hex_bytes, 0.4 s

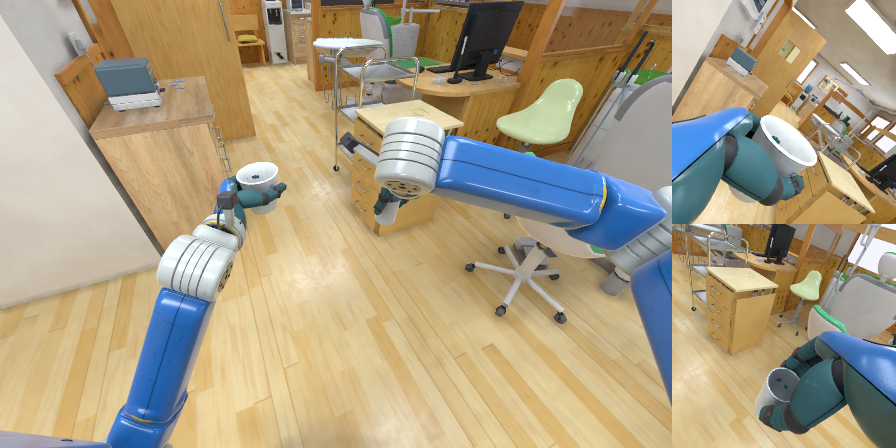R 104 332 421, -25 93 28, 74 0 67, 34, tips 16 20 124, 21 69 126, 4 69 125. L -118 293 433, 68 15 72, 73 0 -69, 23, tips 15 -29 124, 22 -70 125, 4 -63 125. Base. Head 2 42. Camera 1327, 0 68 74, 100 0 0

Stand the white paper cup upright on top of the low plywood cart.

800800800800800800CD2800800800800800800800800800800800800800800800E9B800800800800800800800800800C6B84A7A4800800
